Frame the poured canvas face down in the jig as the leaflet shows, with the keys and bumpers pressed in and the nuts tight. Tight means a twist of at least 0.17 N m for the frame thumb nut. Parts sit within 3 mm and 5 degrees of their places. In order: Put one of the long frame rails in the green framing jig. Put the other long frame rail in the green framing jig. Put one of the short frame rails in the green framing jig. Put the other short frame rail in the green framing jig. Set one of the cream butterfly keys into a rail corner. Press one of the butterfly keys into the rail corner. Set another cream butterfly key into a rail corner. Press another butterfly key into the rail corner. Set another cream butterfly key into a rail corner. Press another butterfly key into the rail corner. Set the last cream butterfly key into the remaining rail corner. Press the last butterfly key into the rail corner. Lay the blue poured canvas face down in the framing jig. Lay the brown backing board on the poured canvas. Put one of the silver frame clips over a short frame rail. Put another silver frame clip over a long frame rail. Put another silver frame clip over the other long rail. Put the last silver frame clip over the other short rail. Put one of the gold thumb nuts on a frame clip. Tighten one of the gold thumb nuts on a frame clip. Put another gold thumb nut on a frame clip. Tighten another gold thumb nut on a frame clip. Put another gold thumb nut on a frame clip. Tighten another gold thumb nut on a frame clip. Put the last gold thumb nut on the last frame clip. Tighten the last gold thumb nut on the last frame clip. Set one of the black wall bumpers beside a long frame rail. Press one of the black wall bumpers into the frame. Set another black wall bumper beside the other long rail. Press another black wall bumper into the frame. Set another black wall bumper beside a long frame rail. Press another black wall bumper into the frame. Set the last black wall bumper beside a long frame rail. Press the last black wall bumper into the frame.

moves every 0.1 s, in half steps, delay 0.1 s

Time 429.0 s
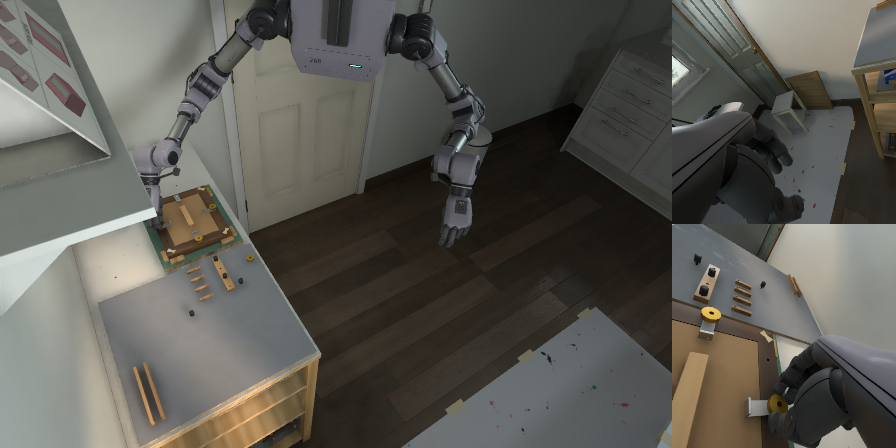C547 R368769490501600498503498400017t514531624i522564625m505562625r489540560l473538555e399692583 L597735461499600500514500599034t515477624i523429625m505429625r489460566l473462560e624690564

R504500498498582502500
R504500498498590502500i500495499r500501498l500501498
R502502498500600502500
R502502498500608502500
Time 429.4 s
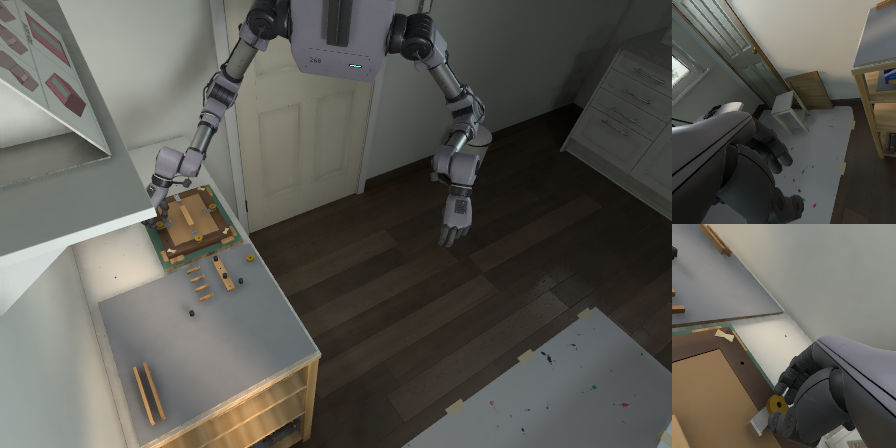C547 R368769490499600497437497422017t514531624i522564625m505562625r488542557l473539552e411701585 L597735461499600500514500599034t515477624i523429625m505429625r489460566l473462560e624690564

R502502496500612502500r500501499l500501499
R500502496500612502500
R500500496502612502500
R500500498502612502500
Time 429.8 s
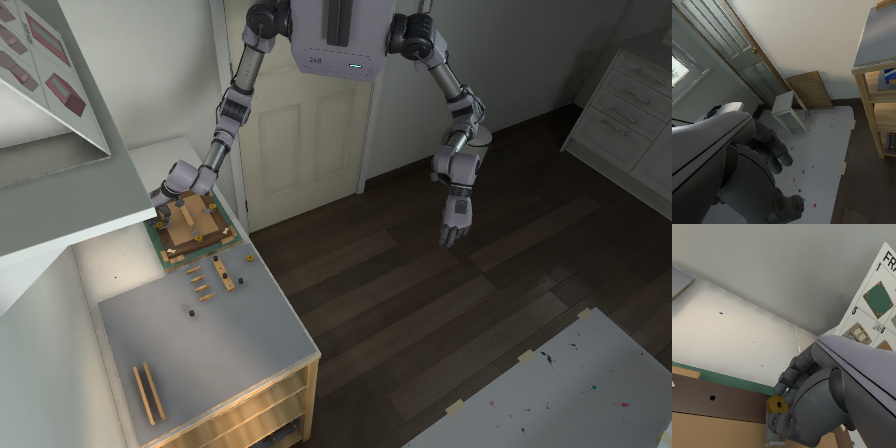C547 R368770490498600498400498493017t514530625i522563625m505561625r488543555l472540551e424708570 L597735461499600500514500599034t515477624i523429625m505429625r489460566l473462560e624690564

R500500496502606502500t503510498m500496499
R500498498502538502500t501504499i500498499m500498499
R500498498502452500500t500500499i500501500m500501500
R500498504502404500500t500499500
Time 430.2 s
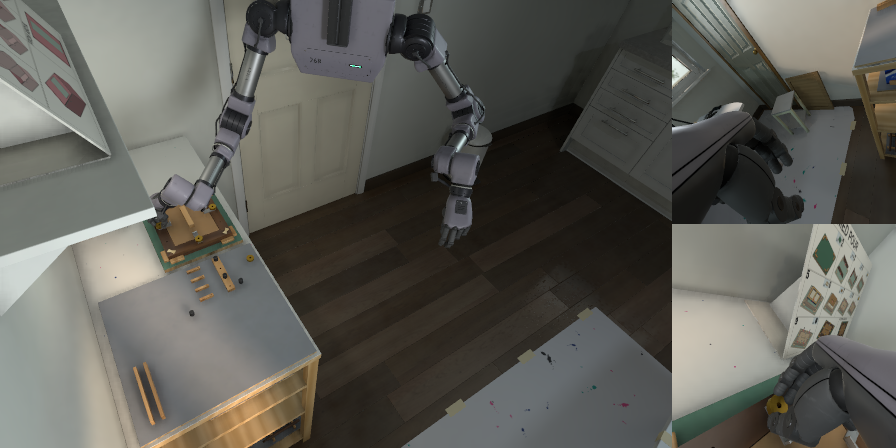C547 R368769489497600500407497536018t515530625i522564625m505561625r488543555l472540551e428707551 L597735461499600500514501599034t515477624i523429625m505429625r489460566l473462560e624690564

R500496502500392500500i500501500m500501500
R500496500500388500500t500499500m500502500
R500498502498390500500t500498500i500502500m500503500
R500498502498388500500t500495500i500504500m500506500r500499502l500499502
